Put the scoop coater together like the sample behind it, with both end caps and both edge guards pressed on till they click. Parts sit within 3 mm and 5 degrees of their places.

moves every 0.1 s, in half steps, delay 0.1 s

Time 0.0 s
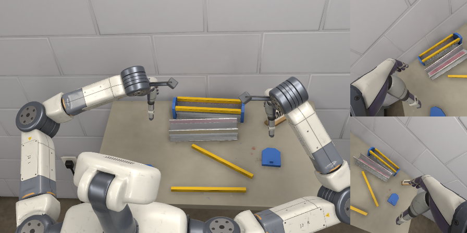C547 R553717442500600500507500600096t515488623i521606624m504606625r487607622l472604602e590729378 L464727475500600500493500400096t515512623i521394624m504394625r487393622l472396602e383704439

hold
B500500494
B500500481
B500500468
B500500466
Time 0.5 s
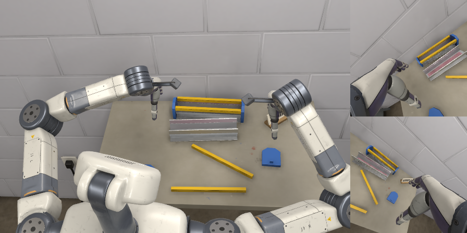C547 R558717437500600500513500599096t515488623i521606624m504606625r487607622l472604602e592729370 L471727474500600500488500401096t515512623i521394624m504394625r487393622l472396602e388704443

B500500479
hold
hold
hold
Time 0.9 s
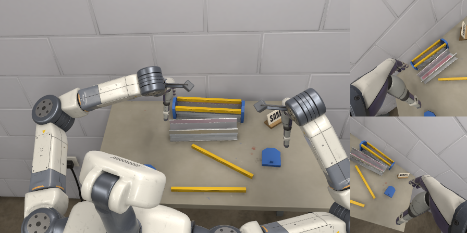C547 R563717433500600500516500599096t515488623i521606624m504606625r487607622l472604602e594729365 L476727473500600500484500401096t515512623i521394624m504394625r487393622l472396602e392704445

hold
hold
hold
Li499500500m500508500r500503501
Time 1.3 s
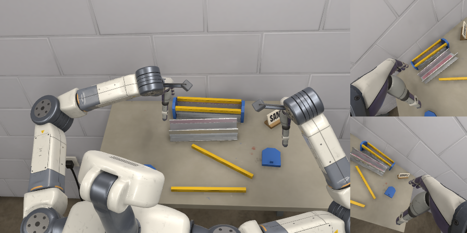C547 R563717433500600500516500599096t515488623i521606624m504606625r487607622l472604602e594729365 L476727473500600500484500401096t515512623i521394624m504394625r487393622l472396602e392704445

Li497500500m500530494r500525500l501510505
Li495500500m501553474r501555484l504540505
Li495500500m502551453r502559458l507562484
Lm502530457r502538446l506552457
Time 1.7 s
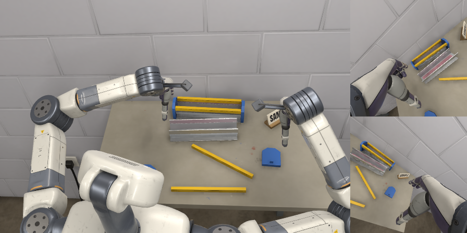C547 R562717433500600500516500599096t515488623i521606624m504606625r487607622l472604602e594729365 L476727473500600500484500401076t515512623i516395624m505447600r488447605l476437607e392704445

Lr501513462l503525456
Ll500503473
Lm500501498r501500496l500500493
Ll501500498
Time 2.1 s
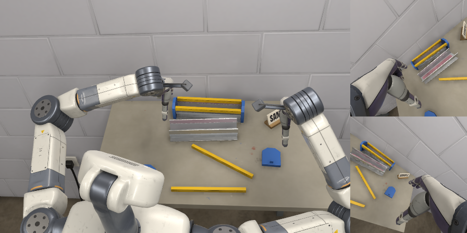C547 R562717433500600500516500599096t515488623i521606624m504606625r487607622l472604602e594729365 L476727473500600500484500401072t515512623i515395624m506456575r490460567l479462562e392704445

Rm500499500 Ll501500498
Ri498500500m500485500r500492501l500499501 Lr500500499
Ri496500500m500453485r500462496l502480507
Ri495500500m501445465r502437471l505448498
Rm502458453r502446450l507437471
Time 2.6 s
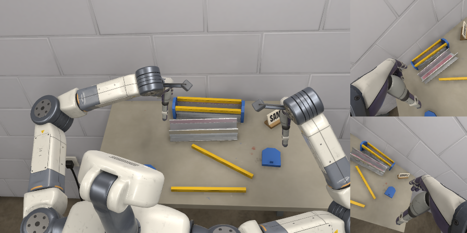C547 R562717433500600500516500599080t515488623i517606624m504561611r487567616l474581609e594729365 L476727473500600500484500401072t515512623i515395624m506457575r490460566l479461560e392704445

Ri498500500m502482464r502473451l505458452
Rr501495472l502487461
Rl500500485
Rl501500498
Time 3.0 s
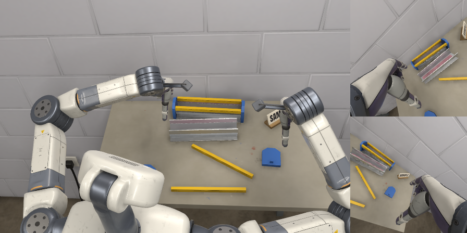C547 R563717433500600500516500599072t515488623i516605624m506543575r490540567l479538563e594729365 L476727473500600500484500401072t515512623i515395624m506457575r490460566l479461560e392704445

Rm500500499r500500499l501500498
Rl500501497
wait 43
L502502499
L504506495497502499500
L508510490493504497500e497498499
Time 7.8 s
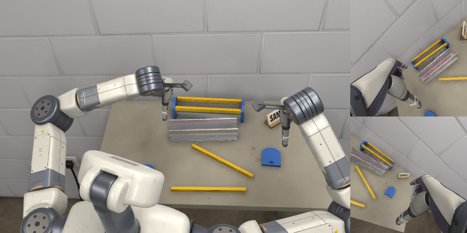C547 R562717433500600500516500599072t515488623i516605624m506544574r490540566l478539560e594729365 L476727473500600500484500401072t515512623i515395624m506457575r490460566l479461560e392704445

L510514486489506495500e494496499
L512516482487508494500e494496499
L515520476484508494500e494498499
L517524472483510492500e494498499
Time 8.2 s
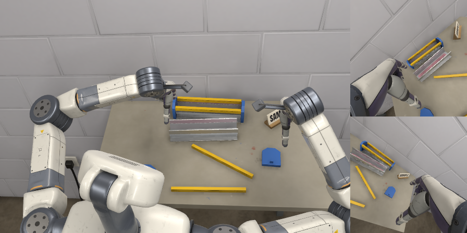C547 R562717433500600500516500599072t515488623i516605624m506544574r490540566l478539560e594729365 L479731470503600492479493402072t515512623i515395624m506457575r490460566l479461560e391703445

L520526465479510490500e492498498
L521526460475510488500e492498498
L522526454472510487500e492498498
L523524451468510485500e492498498
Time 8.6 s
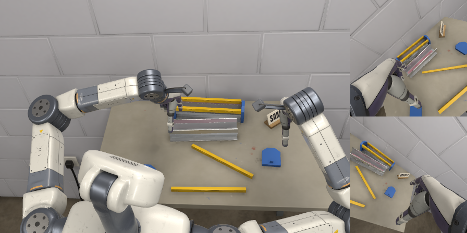C547 R563717433500600500516500599072t515488623i516605624m506544574r490540566l478539560e594729365 L483736461509597476471479406072t515512623i515395624m506457575r490460566l479461560e390703444

L524522446465508483500e489496498
L524518443462506482500e489496498
L527514439458502480500e489498498
L527508439454500478500e489500498
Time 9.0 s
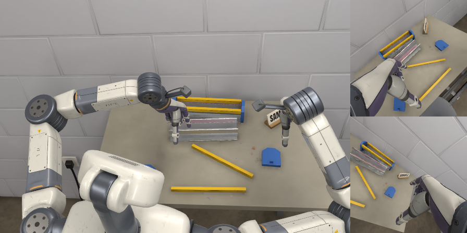C547 R562717433500600500516500599072t515488623i516605624m506544574r490540566l478539560e594729365 L489740449518586452463460416072t515512623i515395624m506457575r490460566l479461560e388702444

L528500441450496476500e485494496
L528490445449490474500e485494496
L528482452447486475500e485494496
L529476461445480474500e483498497
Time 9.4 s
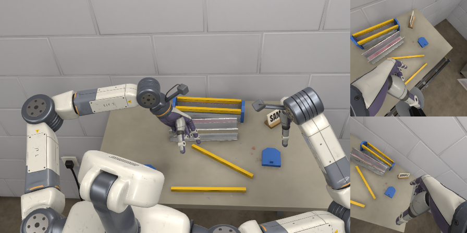C547 R563717433500600500516500599072t515488623i516605624m506544574r490540566l478539560e594729365 L495738435533560427458440432072t515512623i515395624m506457575r490460566l479461560e385701443

L531470475442474474500e483500497
L529466490442468474500e482498495
L528462510440462475500e479496494
L526462528438456476500e482496495
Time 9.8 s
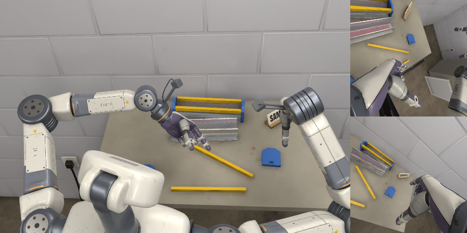C547 R563717433500600500516500599072t515488623i516605624m506544574r490540566l478539560e594729365 L502730431556519420456424452072t515512623i515395624m506457575r490460566l479461560e382700442

L525460541440452478500e484492494
L525454546439452481500e489492495
L524446547440454482500e492492496
L522446548440456482500e498492497
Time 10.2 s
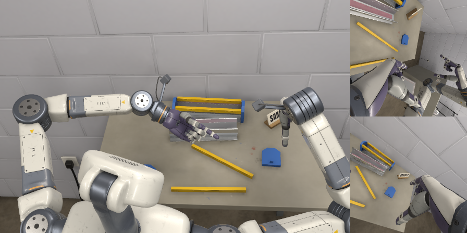C547 R562717433500600500516500599072t515488623i516605624m506544574r490540566l478539560e594729365 L509719440580478444457414473072t515512623i515395624m506457575r490460566l479461560e379698441

L518454553440454485500e501492497
L513468559438452491500e499488496
L503484563437452496500e499488496
L494500564436452502500e499488496
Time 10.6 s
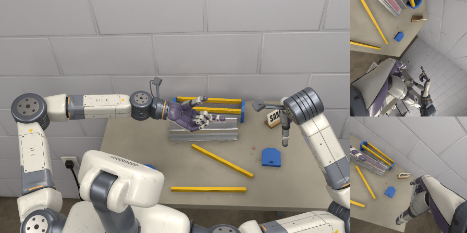C547 R563717433500600500516500599072t515488623i516605624m506544574r490540566l478539560e594729365 L512710453588455488454411497072t515512623i515395624m506457575r490460566l479461560e379696440

L488516561437452503500
L482532555438452508500e499488496
L476548547438456512500e501486494
L470562534437458518500e501486494
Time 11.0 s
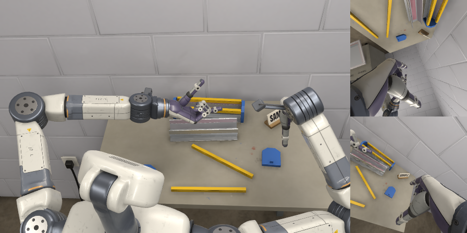C547 R562717433500600500516500599072t515488623i516605624m506544574r490540566l478539560e594729365 L509715467586464536455413521072t515512623i515395624m506457575r490460566l479461560e379694439

L462570523437458520500e499488496
L458576509437460525500e499488496
L453580495438462527500e499488496
L451578477440466528500e501486494
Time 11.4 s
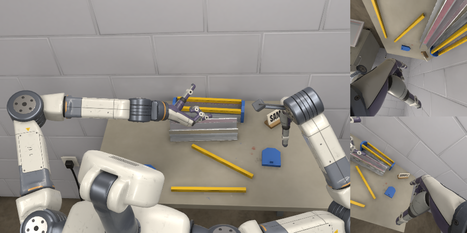C547 R562717433500600500516500599072t515488623i516605624m506544574r490540566l478539560e594729365 L501731473573501569458421545072t515512623i515395624m506457575r490460566l479461560e379692438

L448574465442470529500e501486494
L446570454443472530500e501488494
L445564443444476532500e502490496
L447554434446480531500e502490496
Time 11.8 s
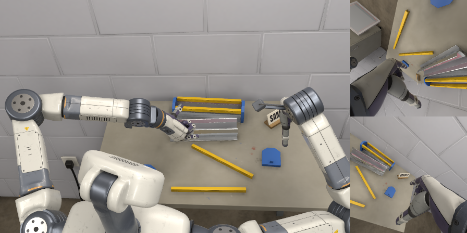C547 R563717433500600500516500599072t515488623i516605624m506544574r490540566l478539560e594729365 L489748465552544573461436566072t515512623i515395624m506457575r490460566l479461560e379689437

L448544429449482532500e502490496
L448536426451484530500e502492496
L451526422452488529500e501492497
L453516423454490528500e501492497
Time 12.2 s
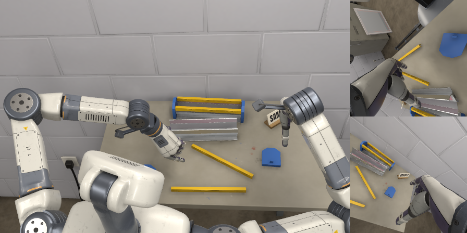C547 R563717433500600500516500599072t515488623i516605624m506544574r490540566l478539560e594729365 L477758449531577556464455582072t515512623i515395624m506457575r490460566l479461560e379687436

L457508428457490526500e501494497
L457502439458488523500e497502499
L457500468456480520500
L458504513457468512500
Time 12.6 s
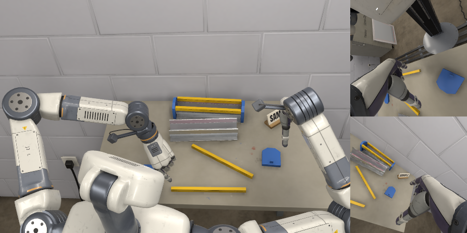C547 R563717433500600500516500599072t515488623i516605624m506544574r490540566l478539560e594729365 L466760434510596528462478590072t515512623i515395624m506457575r490460566l479461560e377688436

L464510548467462505500e461554509
L467514558476464504500e464552507
L469516554481470503500e469544504
L469514544485474503500e475538502
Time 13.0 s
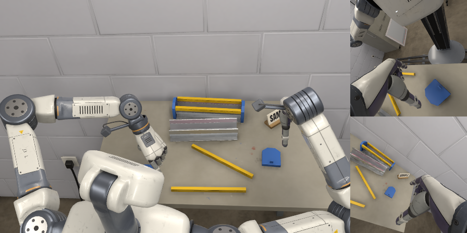C547 R562717433500600500516500599072t515488623i516605624m506544574r490540566l478539560e594729365 L459762442503599511442493581072t515512623i515395624m506457575r490460566l479461560e370698438

L473514535487478502500
L477512527489482502500
L483510521492488503500
L489506512496492501500
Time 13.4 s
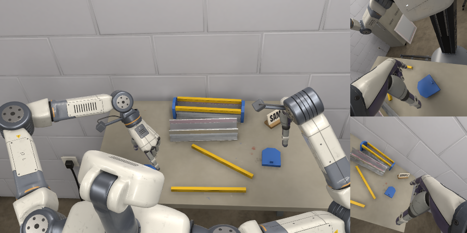C547 R562717433500600500516500599072t515488623i516605624m506544574r490540566l478539560e594729365 L454765449501600502431499573072t515512623i515395624m506457575r490460566l479461560e366702437

L496502505
L498500501500500500500
L500500500
hold
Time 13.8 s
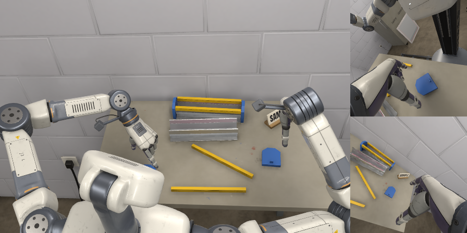C547 R563717433500600500516500599072t515488623i516605624m506544574r490540566l478539560e594729365 L453766450500600500430500571072t515512623i515395624m506457575r490460566l479461560e365703437

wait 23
R498502501
R494504502499498503500
R488508503499496506500
R479512504498494511500e501500494
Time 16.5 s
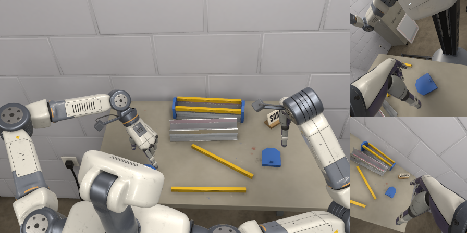C547 R561717433498600500515501599072t515488623i516605624m506544574r490540566l478539560e593729365 L453766450500600500430500571072t515512623i515395624m506457575r490460566l479461560e365703437

R473516506497492514500e502498492
R466520506496490519500e502500489
R458522506494490523500e504504488
R453524505493490529500e502502489
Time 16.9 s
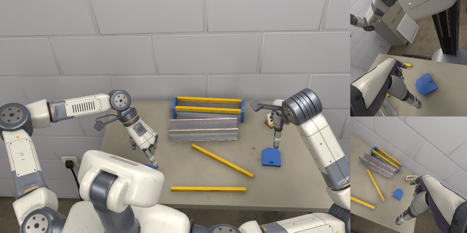C547 R554721434486599496508505600072t515488623i516605624m506544574r490540566l478539560e594730364 L453766450500600500430500571072t515512623i515395624m506457575r490460566l479461560e365703437

R445524503492490534500e503502486
R438522500489490538500e503502486
R433518497488492544500e503502483
R430512496486494550500e504502481
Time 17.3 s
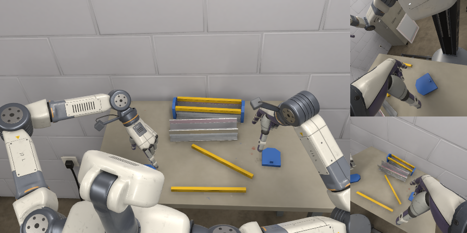C547 R540726434461591487499513599072t515488623i515605624m506544574r490540566l478539560e594730361 L453766450500600500430500571072t515512623i515395624m506457575r490460566l479461560e365703437

R429506494483498557500e502502482
R429494494478502565500e502502482
R433480497474506570500e505502475
R440466504472512577500e503502479
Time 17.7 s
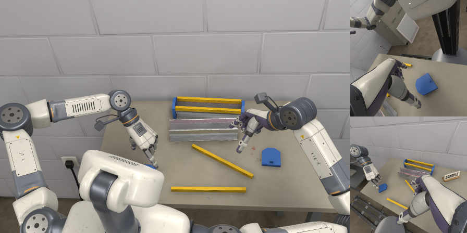C547 R524723433426563476490526596072t515488623i515605624m506544574r490540566l478539560e595731357 L453766450500600500430500571072t515512623i515395624m506457575r490460566l479461560e365703437

R452452510468518579500e503502476
R467442519463524582500e504502473
R488432532458528588500e504498473
R509430547453532591500e501500480
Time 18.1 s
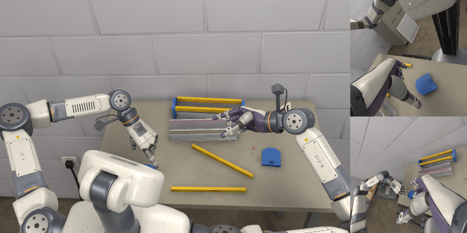C547 R516710437402505481485543589072t515488623i515605624m506544574r490540566l478539560e596731353 L453766450500600500430500571072t515512623i515395624m506457575r490460566l479461560e365703437

R534432562448536595500e501500480
R561444574442540596500e501496480
R587466584437544597500e502496477
R609492588434548596500e502496474
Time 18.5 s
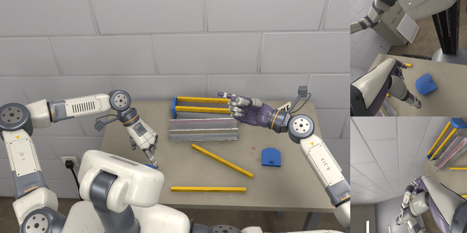C547 R528696453421441519472562573072t515488623i515605624m506544574r490540566l478539560e596730349 L453766450500600500430500571072t515512623i515395624m506457575r490460566l479461560e365703437

R625524587430550597500e499498481
R636556582429550595500e501498483
R640586573429550593500e501494487
R634612557431550587500e500494493
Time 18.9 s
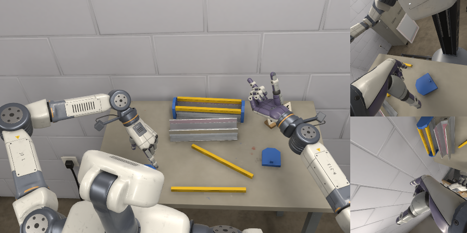C547 R558705472485431571449567554072t515488623i515605624m506544574r490540566l478539560e596730345 L453766450500600500430500571072t515512623i515395624m506457575r490460566l479461560e365703437

R621630542432550581500e500500500
R603642528433546576500e502500506
R583644517437542568500
R559634509440536562500
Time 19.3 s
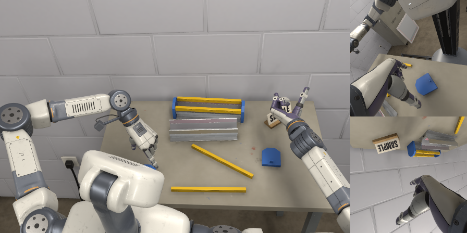C547 R582735479539477589431557545072t515488623i515605624m506544574r490540566l478539560e596730346 L453766450500600500430500571072t515512623i515395624m506457575r490460566l479461560e365703437

R535628503441530556500e498506533
R514610500444524549500e498496540
R499596496448518544500e497488543
R486580493450512540500e496490541
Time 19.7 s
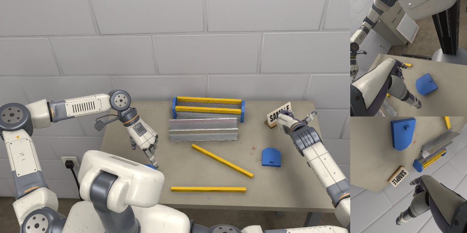C547 R587763478553535577418544536072t515488623i515605624m506544574r490540566l478539560e596729354 L453766450500600500430500571072t515512623i515395624m506457575r490460566l479461560e365703437

R478566488453508538500e496486544
R471552486454506535500e494482542
R469536482457504533500e495476539
R465526480459502532500e494474538
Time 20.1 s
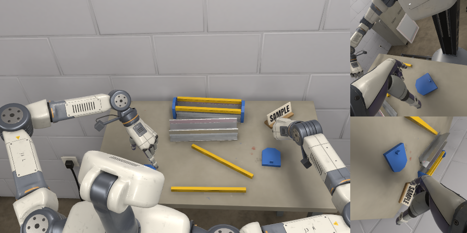C547 R581774475544566561410534528072t515488623i515606624m506544574r490540566l478539560e595726362 L453766450500600500430500571072t515512623i515395624m506457575r490460566l479461560e365703437

R468514478462500530500e494476531
R468502478466498528500e493474529 Le500498500
R470494479470498527500e492472524
R472486480473500525500e493474522
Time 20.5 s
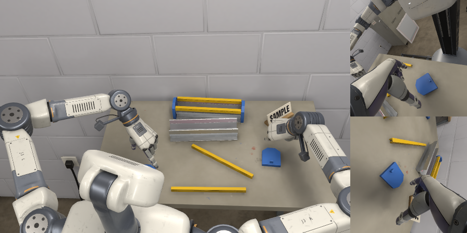C547 R574776470528586543404521521072t515488623i515606624m506544574r490540566l478539560e593720368 L453766450500600500430500571072t515512623i515395624m506457575r490460566l479461560e365703437

R476480482477498523500e492470517
R480478484479498519500e492474517
R481474486482498517500e493474514
R484474487485498517500e494478513
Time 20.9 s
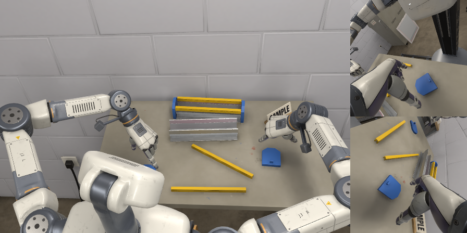C547 R569772466515594529402510517072t515488623i515606624m506544574r490540566l478539560e592715371 L453766450500600500430500571072t515512623i515395624m506457575r490460566l479461560e365703437

R488476489488498515500e495482511
R490478492491498511500e494480506
R493480493492500510500e496484508
R494484494493500507500e497488502
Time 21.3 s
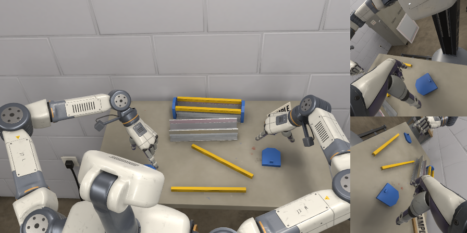C547 R566767463506597522401502516072t515488623i515606624m506544574r490540566l478539560e591711372 L453766450500600500430500571072t515512623i515395624m506457575r490460566l479461560e365703437

R495490496496500505500e498492504
R497494499
hold
hold
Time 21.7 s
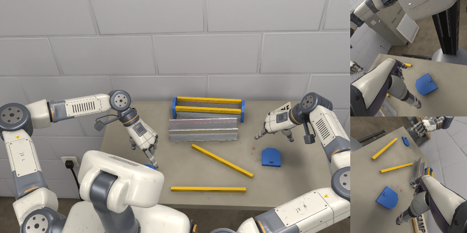C547 R565766463503598521401500516072t515488623i515606624m506544574r490540566l478539560e590710373 L453766450500600500430500571072t515512623i515395624m506457575r490460566l479461560e365703437

hold
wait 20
R492500503498508501500t500504501i500496501 L500502500t500496502i500507502
R481500508494520502500 L500506500
R464502514492536503500t500504501i500495501 L500512500t500494501
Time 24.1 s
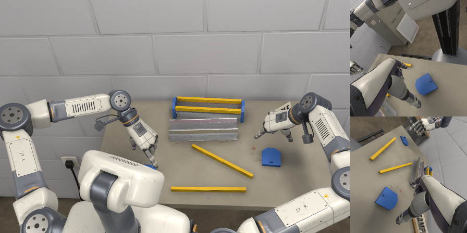C547 R564766464504598519402500522067t515491624i516602625m506544574r490540566l478539560e590710373 L453766450500600500430500571067t515510624i515400625m506457575r490460566l479461560e365703437

R450502519488550503500t500505501i500495501 L498518501t500496501i500504501l500499499
R444502520487558506500t500510502i500490502m500500498r500501498l501500498e493474504 L500524500t500492503i500508502m500500498r500500499l500499498
R443504523488564508500t500504501i500496501m500500499r500501500l501500499e492478510 L500528500t500499501i500502501m500500499r499500500l500500499
R443506523489566509500t500500499i500502500m500500501e494488509 L500528500t500494502i500506501m500500498r500500499l500500499
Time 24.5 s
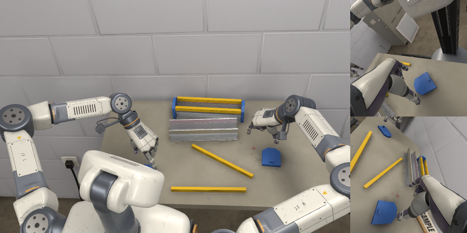C547 R553766468506600508419500558055t515498625i516594626m506544573r490540565l479539559e589706374 L453771450500600500430500571056t515503626i515406627m506457573r490460565l479461559e366705438

R444506520489564512500t500497499r500500501l500500501e493492514 L500528500t500489502i500512501m500500497r500500497l500500497
R445506522490564514500m500500501e488490522 L500526500t500486502i500515501l501500497
R445506525492566513500e484488530 L500524500t500489501m500500497r500500497l501499497
R446508524494562513500e486494529 L498520501t500494500m500500497r500500497l501499498
